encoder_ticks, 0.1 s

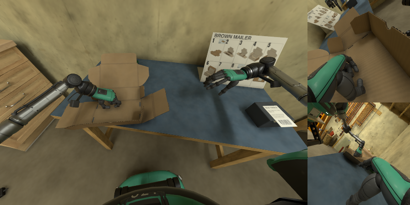R joints 51 66 -41 62 139 -98 -98, 466 -380 917, 2 52 -86, 1 86 52, 96, tips 15 -12 123, 21 102 125, 4 106 125, -12 106 122, -27 103 103. L joints 53 45 -51 87 91 -71 -62, 512 156 803, 3 0 -100, -5 100 -1, 10, tips 17 -29 107, 17 -65 108, 6 -43 73, -10 -41 66, -22 -39 58. Torso joints 230. Base. Head -9 43. Camera 142 -12 1275, 62 -11 -78, -15 -99 2
2633,2794,1582,2748,3635,934,933,96,15,-12,123,21,102,125,4,106,125,-12,106,122,-27,103,103,2656,2557,1463,3038,3086,1244,1347,10,17,-29,107,17,-65,108,6,-43,73,-10,-41,66,-22,-39,58,230,0,0,2048,1950,2537

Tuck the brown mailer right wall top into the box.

2633,2794,1582,2748,3635,934,933,96,15,-12,123,21,105,125,4,106,125,-12,107,122,-28,104,103,2655,2559,1465,3023,3093,1234,1333,30,15,-15,108,15,-79,109,7,-43,74,-10,-41,65,-22,-39,59,230,0,0,2048,1951,2537
